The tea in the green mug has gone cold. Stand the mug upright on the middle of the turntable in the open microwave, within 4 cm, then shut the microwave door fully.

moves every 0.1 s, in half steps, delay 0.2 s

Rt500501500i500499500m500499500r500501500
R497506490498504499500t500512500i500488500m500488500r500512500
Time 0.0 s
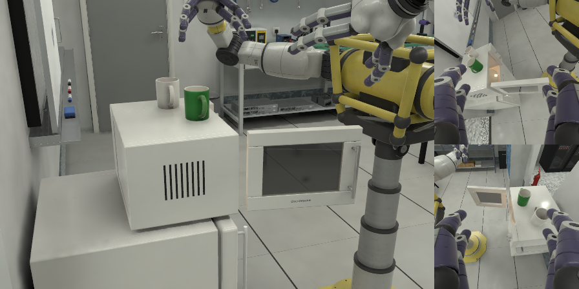C521 R499549668517561423403498477202t529383735i529616735m471616735r471384735e516586803 L580552547461559571590540517202t529617735i529383734m471383734r471617734e679596459

R495516474494510498500
R494528455490516498500t500510500i500489500m500489500r500511500
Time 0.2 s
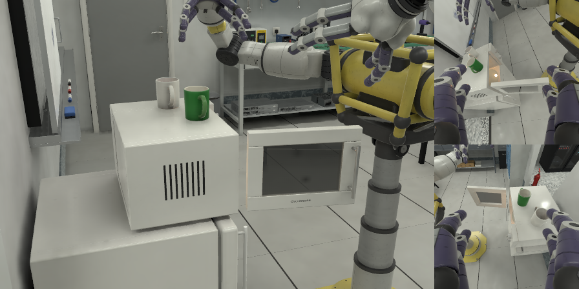C521 R498549667517561422403498477202t529384735i529616735m471616735r471384735e516586803 L580552547461559571590540517202t529617735i529383734m471383734r471617734e679596459

R492538441485522499500t500506499i500490499m500490499r500510499
R494546436484526498500t500505500i500489500m500489500r500511500
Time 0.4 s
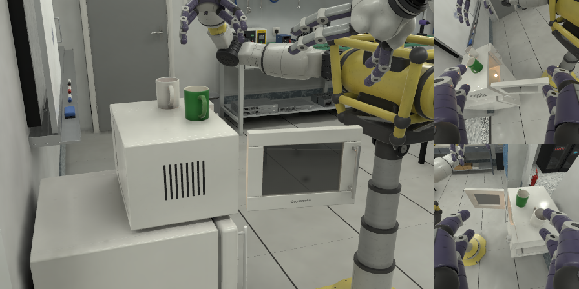C521 R498551664514559421402499482184t529395735i529605735m471605735r471395735e516588804 L580552547461559571590540517202t529617735i529383734m471383734r471617734e679596459

R498550433479530499500t500506500i500489500m500489500r500511500
R503550435478530500500t500507500i500488500m500488500r500512500
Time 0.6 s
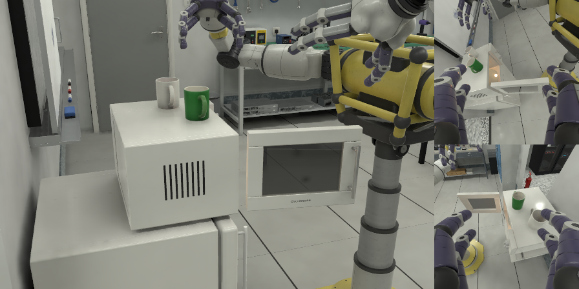C521 R497555657507555417400499490175t529398735i529599735m471599735r471401735e517591805 L580552547461559571590540517202t529617735i529383734m471383734r471617734e679596459

R511554438478530502500t500508500i500489500m500489500r500511500
R519554445477530504500t500508500i500489500m500489500r500511500
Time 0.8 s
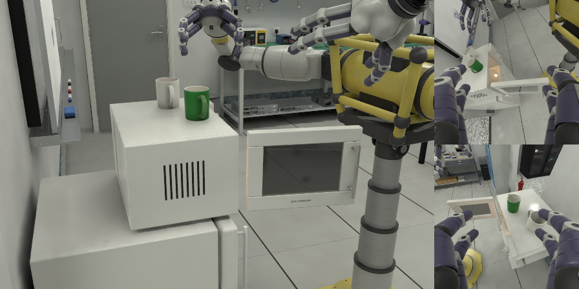C521 R496560649498550414400499502165t529402735i529593735m471593735r471407735e518594808 L580552547461559571590540517202t529617735i529383734m471383734r471617734e679596459

R527556450477530504500t500509500i500489500m500489500r500511500
R534556455479528505500t500509500i500495500m500495500r500504500
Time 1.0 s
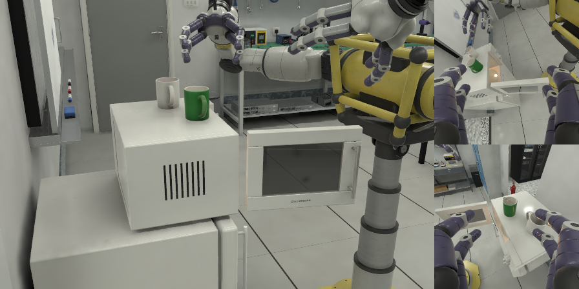C521 R496565643488544411401499513152t529407735i529585735m471585735r471415735e519598810 L580552547461559571590540517202t529617735i529383734m471383734r471617734e679596459

R537556458481526506500t500509500i500495500m500495500r500504500
R537554458480524507500t500509500r500503500
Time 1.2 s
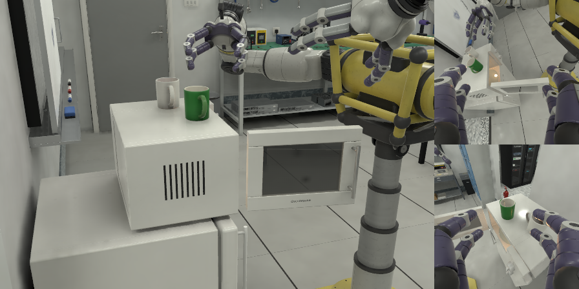C521 R499571638477538410403499524140t529413735i529579735m471579735r471421735e521601813 L580552547461559571590540517202t529617735i529383734m471383734r471617734e679596459

R533554457482524508500t500499500i500497500m500497500e484550464
R525554452485524507500t500505500i500486500m500486500r500514500e472562438
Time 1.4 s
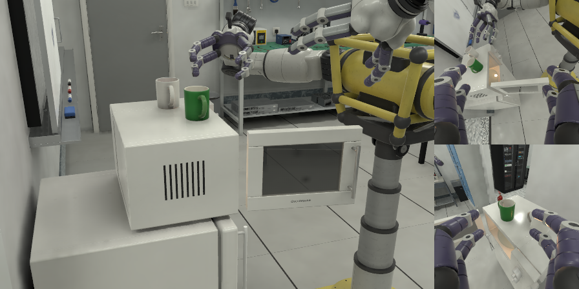C521 R502576633468531411406499534133t529418735i529577735m471577735r471422735e521604813 L580552547461559571590539517202t529617735i529383734m471383734r471617734e679596459

R512550445485522507500i500499500m500499500r500501500e470570416
R501544441486522508500t500509500i500491500m500491500r500509500
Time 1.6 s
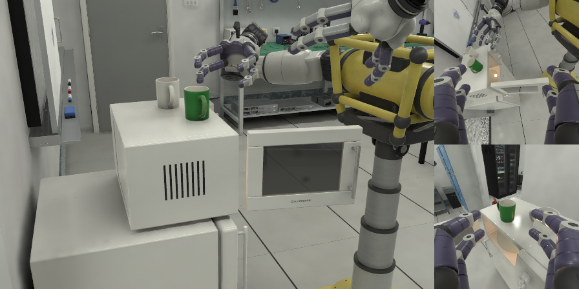C521 R505582629459524412409499543130t529420735i529576735m471576735r471425735e519609809 L580552547461559571590539517202t529617735i529383734m471383734r471617734e679596459

R492532448489518507500t500502500i500507500m500507500r500494500
R486522456492512504500i500505500m500505500
